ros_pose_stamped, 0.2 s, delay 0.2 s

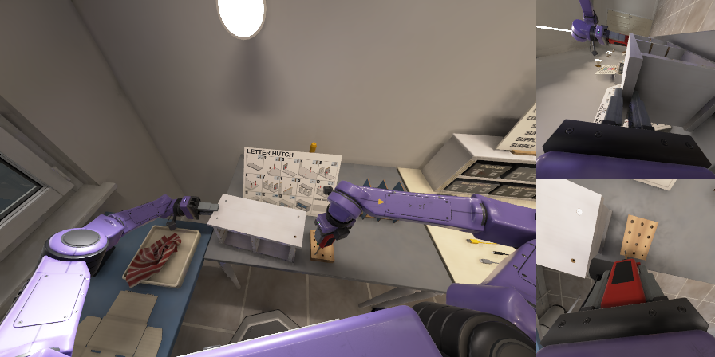R 340 -243 201, 1 1 -100, 11 -99 0, 46. L 531 119 164, -24 -97 0, 0 0 -100, 16. Base. Head -10 48. Camera 127 -14 759, 66 -12 -74, -17 -98 0
right_pose: {position: {x: 0.3404, y: -0.2433, z: 0.2010}, orientation: {x: -0.998, y: -0.055, z: -0.007, w: 0.003}}
right_gripper: {position: 0.0461}
left_pose: {position: {x: 0.5308, y: 0.1192, z: 0.1640}, orientation: {x: -0.085, y: -0.700, z: 0.703, w: 0.086}}
left_gripper: {position: 0.0156}
base: {forward: 0.0000, left: 0.0000, turn_left: 0.000}
head: {pan: -0.176, tilt: 0.839}

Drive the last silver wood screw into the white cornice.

right_pose: {position: {x: 0.3407, y: -0.2416, z: 0.2056}, orientation: {x: -0.998, y: -0.055, z: -0.006, w: -0.001}}
right_gripper: {position: 0.0360}
left_pose: {position: {x: 0.5309, y: 0.1191, z: 0.1628}, orientation: {x: -0.085, y: -0.701, z: 0.703, w: 0.086}}
left_gripper: {position: 0.0000}
